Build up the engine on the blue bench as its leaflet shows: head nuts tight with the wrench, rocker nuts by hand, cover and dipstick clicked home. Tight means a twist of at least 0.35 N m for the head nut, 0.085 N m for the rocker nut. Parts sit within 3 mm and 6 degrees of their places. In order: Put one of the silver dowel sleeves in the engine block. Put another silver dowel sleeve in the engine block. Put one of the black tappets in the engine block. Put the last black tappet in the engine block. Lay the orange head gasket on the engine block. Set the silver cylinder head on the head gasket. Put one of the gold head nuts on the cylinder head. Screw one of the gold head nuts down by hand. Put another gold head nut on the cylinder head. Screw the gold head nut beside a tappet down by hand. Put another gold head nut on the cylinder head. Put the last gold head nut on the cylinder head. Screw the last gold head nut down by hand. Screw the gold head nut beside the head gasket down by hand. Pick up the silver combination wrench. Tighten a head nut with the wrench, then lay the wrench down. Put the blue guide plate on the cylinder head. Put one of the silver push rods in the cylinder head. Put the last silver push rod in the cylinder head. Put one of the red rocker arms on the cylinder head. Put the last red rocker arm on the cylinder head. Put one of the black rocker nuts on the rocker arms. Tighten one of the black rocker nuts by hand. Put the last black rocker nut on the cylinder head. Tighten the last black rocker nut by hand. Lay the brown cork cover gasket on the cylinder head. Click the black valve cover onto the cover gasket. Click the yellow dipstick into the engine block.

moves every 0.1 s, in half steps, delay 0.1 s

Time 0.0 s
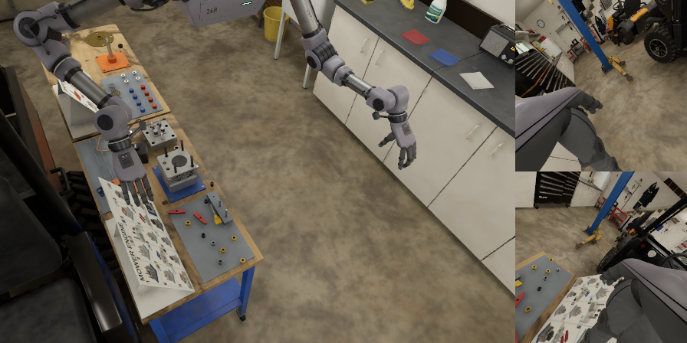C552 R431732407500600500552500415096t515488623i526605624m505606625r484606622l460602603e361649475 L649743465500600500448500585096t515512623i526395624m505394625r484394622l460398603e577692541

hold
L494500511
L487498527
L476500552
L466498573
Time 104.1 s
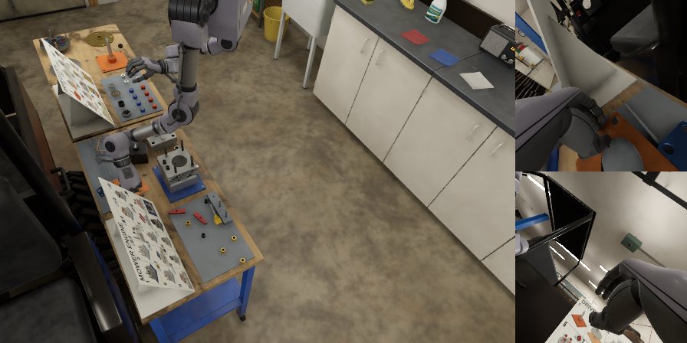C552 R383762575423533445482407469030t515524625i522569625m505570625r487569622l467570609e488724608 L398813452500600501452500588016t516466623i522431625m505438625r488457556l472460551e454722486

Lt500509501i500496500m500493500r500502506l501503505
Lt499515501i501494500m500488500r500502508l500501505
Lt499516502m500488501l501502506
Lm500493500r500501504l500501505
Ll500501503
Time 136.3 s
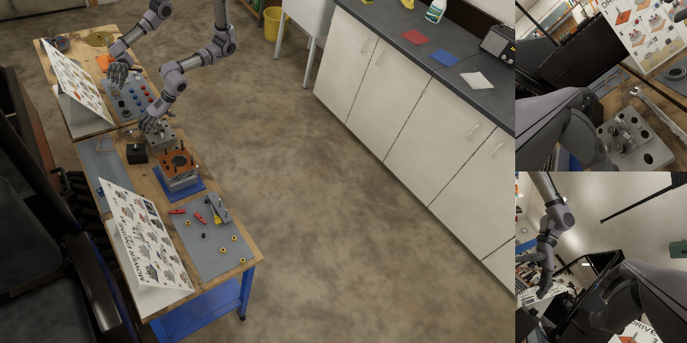C552 R367772574502533406516407468030t515524625i522569625m505570625r487569622l467570609e399734680 L414791534500600500584500555096t515529613i528376612m505374612r482377610l457382591e483732610

L498562502t500491505i500504502m500503501
L498546500t500499501i500501500m500501500
L500528498t500503499i500499500m500500501
L500514500500498500500
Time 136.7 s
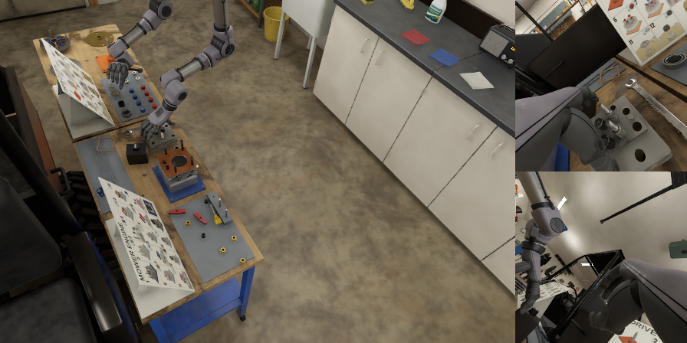C552 R367772574502533406516407468030t515524625i522569625m505570625r487569622l467570609e399734680 L414802534500600500584500555096t515525615i528379614m505377613r482376610l457383592e481733608

Li500499500m500500501
hold
hold
L500502500502500502500
L502504500505500503500
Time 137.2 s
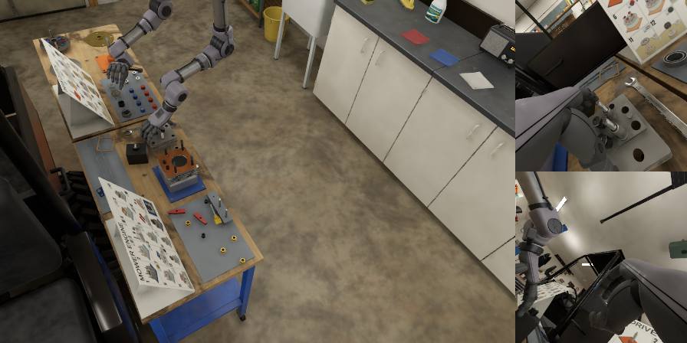C552 R367772574502533406516407468030t515524625i522569625m505570625r487569622l467570609e399734680 L414803534500600500583500556096t515530613i528378613m505377614r482376610l457383592e481733608

L504508499505500503500
L504514499505500503500
L502520502
L500524500
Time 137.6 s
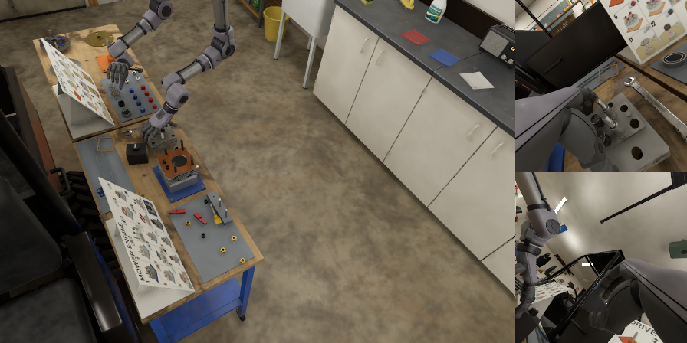C552 R367772574502533406516407468030t515524625i522569625m505570625r487569622l467570609e399734680 L414805534498600504583499556096t515530613i528378613m505377614r482376610l457383592e482733606

L500528500
L500526498
L500520500
L500514500
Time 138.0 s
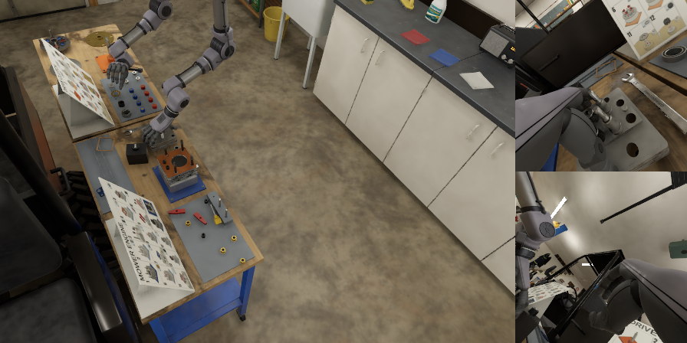C552 R367772574502533406516407468030t515524625i522569625m505570625r487569622l467570609e399734680 L414810534498600504583500556096t515530613i528378613m505377614r482376610l457383592e481733605

hold
hold
L500504502
hold
Lt500499500i500498499m500498499r500499499l500498498
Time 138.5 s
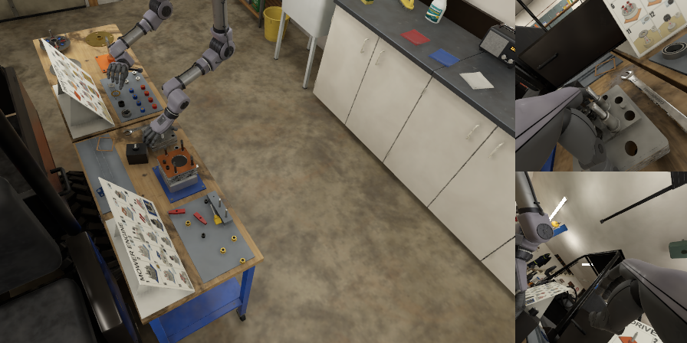C552 R367772574502533406516407468030t515524625i522569625m505570625r487569622l467570609e399734680 L414811534498600504583499556096t515531612i528378613m505377614r482376610l457383592e480733604

L500502502502500500500t500501498i500496497m500496497r500497497l499496496
L500502502503500497500t500502498
L500504502503500495500t500501497
L502502502503500493500i500499499m500499499r500499499
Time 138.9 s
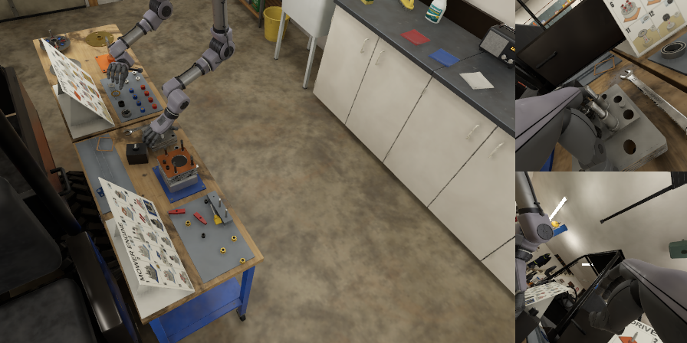C552 R367772574502533406516407468030t515524625i522569625m505570625r487569622l467570609e399734680 L415812534499600506583497556096t515533610i528374611m505373612r482374608l456380589e480733604

L502502502505500495500t501501498
L502500502503500497500
hold
hold
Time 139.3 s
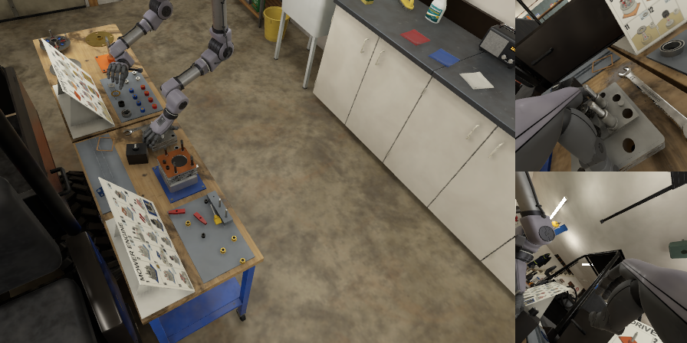C552 R367772574502533406516407468030t515524625i522569625m505570625r487569622l467570609e399734680 L415812535503600508583493555096t515533610i528373610m505372611r482373607l456380588e479733603

Lt499501499
hold
Lt499498501i500503502m500503502r500501501l501502502
Lt500496505i499506505m500506505r501505504l501505505
Lt500491507i499509507m500509507r501508507l502508507
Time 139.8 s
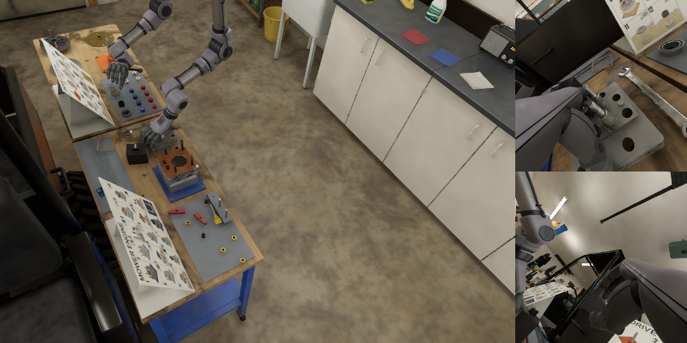C552 R367772574502533406516407468030t515524625i522569625m505570625r487569622l467570609e399734680 L415812535503600508583493555096t515532610i528375611m505374612r482374608l457382590e479733603

Lt500489507i499511508m500510508r501510508l502508507
Lt500494504i500500499m500511507r501511508l502508506
L502504502t500503498m500511506r501511507l502508505
Lt500499501i499507504m500502500r500502501l500502501
